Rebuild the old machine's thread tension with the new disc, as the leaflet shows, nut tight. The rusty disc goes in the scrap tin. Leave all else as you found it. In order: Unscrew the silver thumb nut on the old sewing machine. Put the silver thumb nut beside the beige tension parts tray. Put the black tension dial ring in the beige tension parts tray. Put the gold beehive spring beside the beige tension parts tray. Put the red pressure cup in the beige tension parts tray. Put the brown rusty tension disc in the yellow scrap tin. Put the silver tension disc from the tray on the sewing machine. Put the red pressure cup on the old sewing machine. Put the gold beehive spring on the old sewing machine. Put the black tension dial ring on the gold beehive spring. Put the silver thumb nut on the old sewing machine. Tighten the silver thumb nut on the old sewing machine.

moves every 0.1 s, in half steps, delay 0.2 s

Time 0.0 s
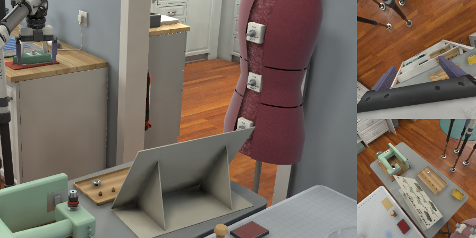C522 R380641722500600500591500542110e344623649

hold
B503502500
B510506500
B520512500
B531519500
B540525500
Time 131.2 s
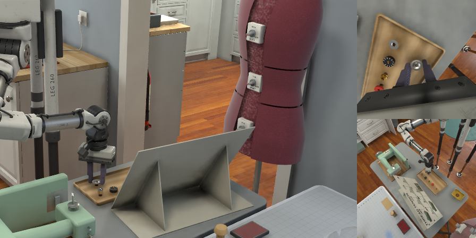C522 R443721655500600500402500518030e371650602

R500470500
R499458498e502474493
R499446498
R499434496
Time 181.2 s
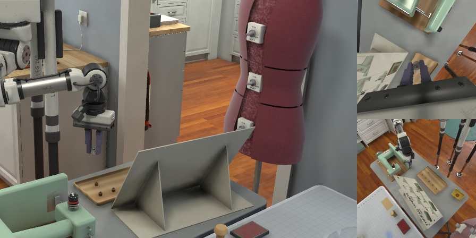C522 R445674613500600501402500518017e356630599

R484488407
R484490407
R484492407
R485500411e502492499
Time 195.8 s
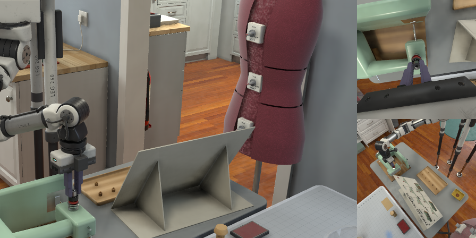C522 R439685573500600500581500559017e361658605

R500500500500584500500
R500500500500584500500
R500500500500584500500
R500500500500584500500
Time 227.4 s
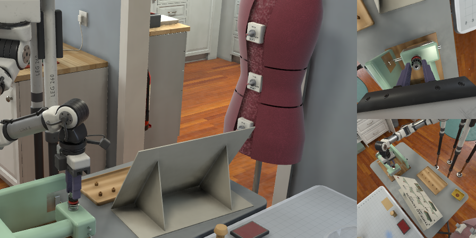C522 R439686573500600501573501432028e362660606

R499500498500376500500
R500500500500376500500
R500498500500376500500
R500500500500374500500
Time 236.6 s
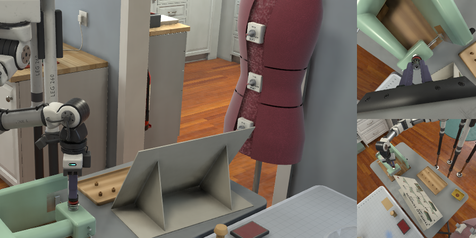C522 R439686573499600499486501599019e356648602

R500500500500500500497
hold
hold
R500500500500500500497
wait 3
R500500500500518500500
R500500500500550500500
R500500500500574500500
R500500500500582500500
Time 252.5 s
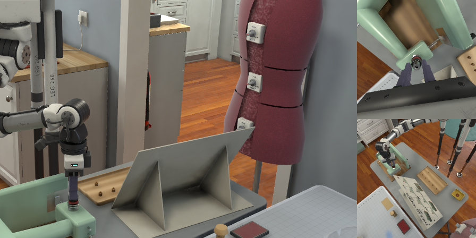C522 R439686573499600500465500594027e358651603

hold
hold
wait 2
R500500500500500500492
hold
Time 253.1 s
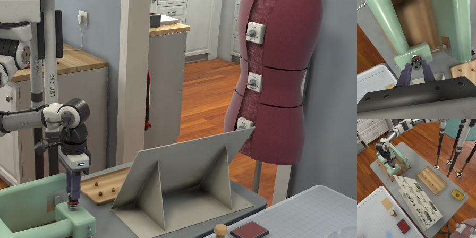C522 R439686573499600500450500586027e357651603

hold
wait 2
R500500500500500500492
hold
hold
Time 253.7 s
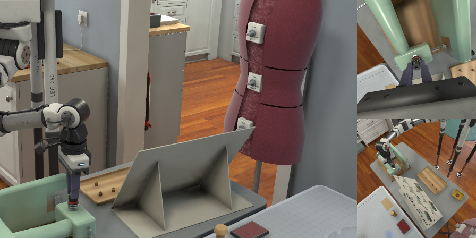C522 R439686573499600500450500586017e357651603

hold
R500500500500500500493
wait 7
R500500500500504500500
R500500500500514500500
R500500500500520500500
R500500500500522500500
R500500500500522500500
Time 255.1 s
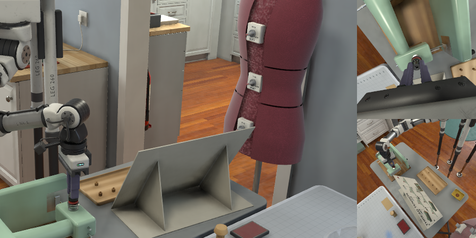C522 R439686573499600500455500590017e357651603

R502500501500524500500
R500500500500524500500
R500500500500522500500
R500500500500518500500
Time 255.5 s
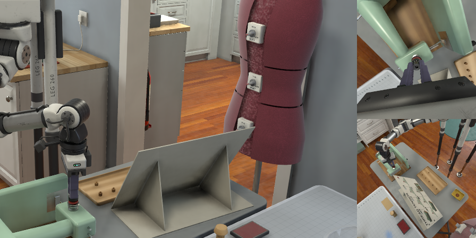C522 R439686573499600500470500595017e358652603

R500500500500514500500
R500500500500510500500
R500500500500508500500
R500500500500498500500
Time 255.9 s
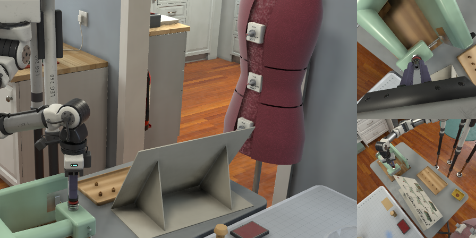C522 R439686573499600500480500598016e358653603

hold
hold
hold
hold
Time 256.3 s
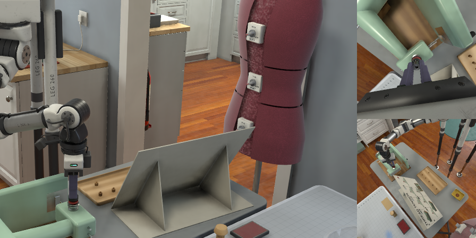C522 R439686573499600500480500598016e359653603

R500500500500500500515
R500500500500500500511
hold
hold
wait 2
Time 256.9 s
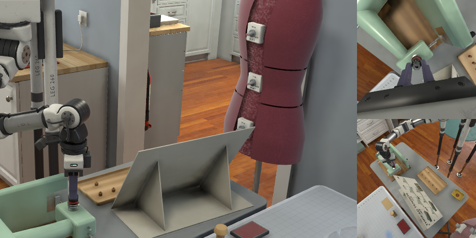C522 R439686573499600500480500598027e358653603

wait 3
R500500500500482500500
R500500500500448500500
R500500500500442500500
R500500500500466500500
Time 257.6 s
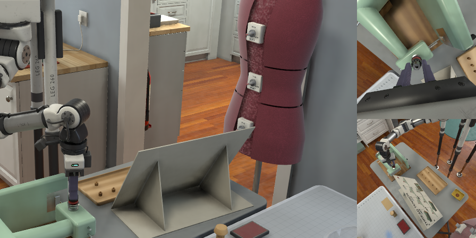C522 R439686573499600500465500594027e358653603

hold
hold
hold
hold
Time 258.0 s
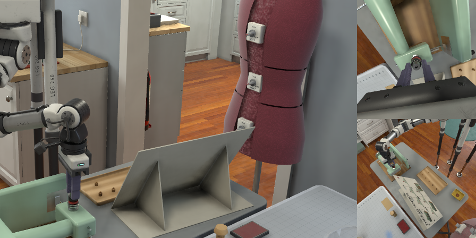C522 R439686573499600500451500587027e358652603

R502500499500500500472
hold
R500500500
hold
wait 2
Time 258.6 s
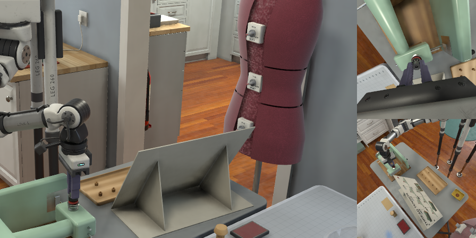C522 R439686573499600500451500587017e358652603

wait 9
R499500498500504500500
R500500500500514500500
R500500500500522500500
R500500500500522500500
R500500500500522500500
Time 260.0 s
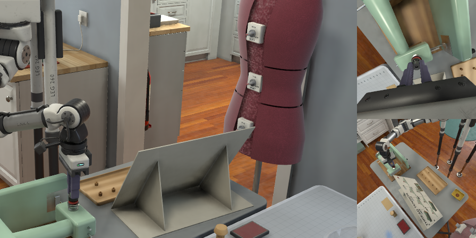C522 R439686573499600500457500590017e358652603

R502500499500522500500
R502500499500522500500
R500500500500522500500
R500500500500524500500
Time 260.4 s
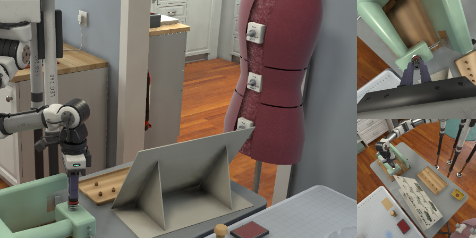C522 R439686573499600500471500596016e359654604

R500500500500524500500
R500500500500524500500
R500500500500496500500
hold
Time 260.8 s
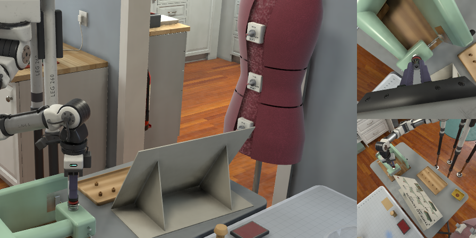C522 R439686573499600500486500599016e359655604

hold
hold
hold
R500500500500498500515
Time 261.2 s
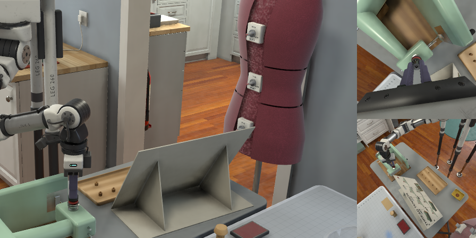C522 R439686573499600500483500599016e359655604

R500500500500498500511
hold
hold
hold
hold
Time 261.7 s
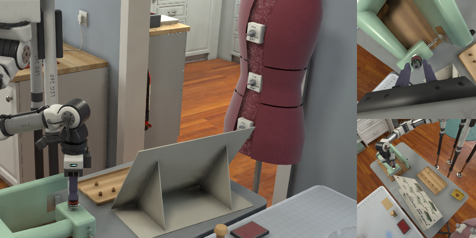C522 R439686573499600500483500598027e359655604

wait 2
R500494500e497490497
R500488500e494478493
R498476501e490462488
R498468501500500500507e488454487
R498454501e492446486
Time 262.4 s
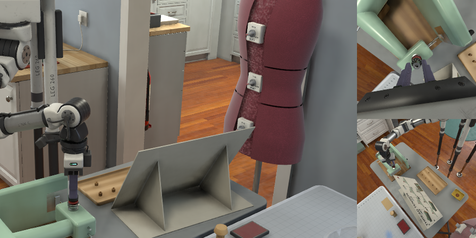C522 R439685573499600500483500598027e358650603

R499444502500500500518e490436486
R493432506e486424487
R487426514500500500511e474412491
R477430527e464414498
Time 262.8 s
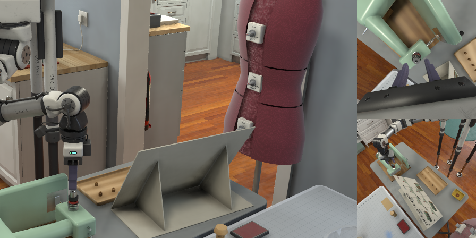C522 R439675573499600500483500598045e356637600

R468438540502500499512
R458448551
R454462559502500499511e435406520
R451466562e427388527
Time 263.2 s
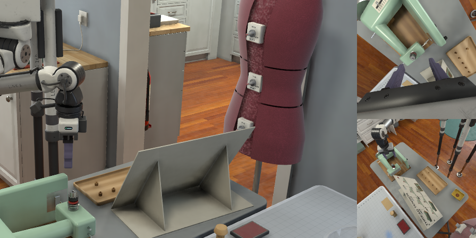C522 R433660580499600500483500598068e348625600

R448466560e436408532
R457472554e451452526
R462480544
R469480536
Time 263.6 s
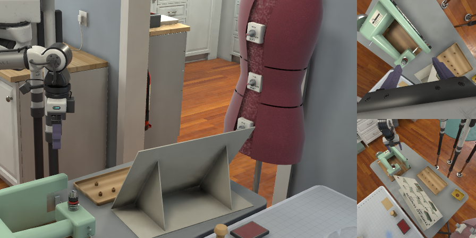C522 R423653592499600499483500598079e334607606

R475482530
R483488521
R489494511
R493496506
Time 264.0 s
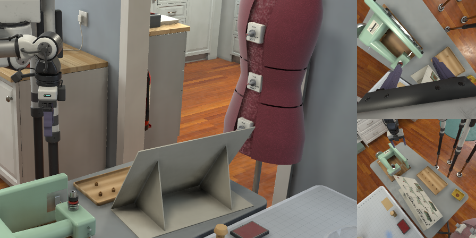C522 R417650600499600500483500598079e328605608

hold
hold
hold
hold
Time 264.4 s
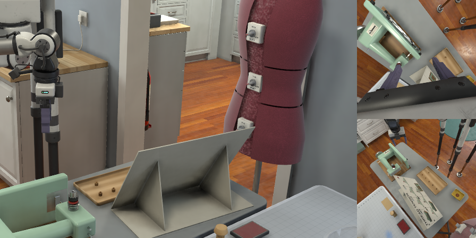C522 R416649601499600500483500598079e328605609

hold
hold
hold
hold
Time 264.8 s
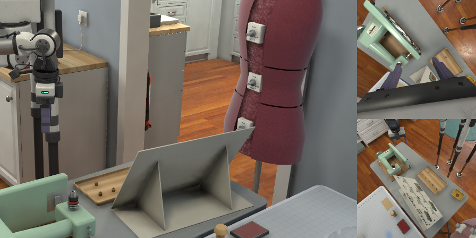C522 R416649601499600500483500598079e328605609

hold
hold
hold
hold
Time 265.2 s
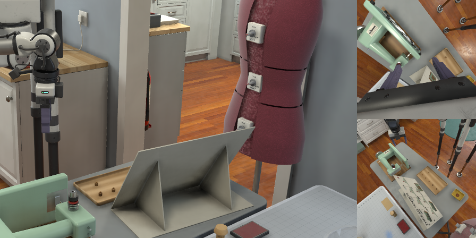C522 R416649601499600500483500598079e328605609

done
